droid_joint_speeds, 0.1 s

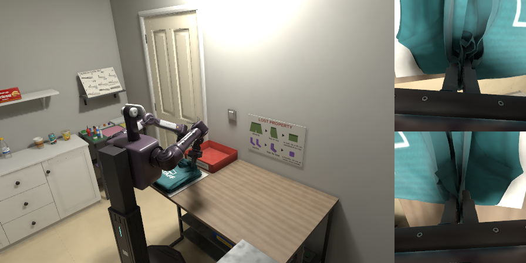R joints 108 10 -130 74 -65 47 74, 501 -79 105, -34 8 -94, 92 -20 -34, 6. L joints 108 -4 -145 58 -66 59 -137, 540 104 104, -34 7 -94, -92 20 35, 7. Torso joints 708. Base. Camera -857 -1114 1100, 75 54 -39, 56 -83 -7

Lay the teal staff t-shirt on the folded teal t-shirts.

[-0.02, 0.02, -0.02, -0.01, 0.01, -0.02, -0.02, 0.95, -0.06, -0.04, -0.02, -0.07, 0.03, 0.01, 0.01, 0.96, 0.000, 0.000, 0.000, 0.00]
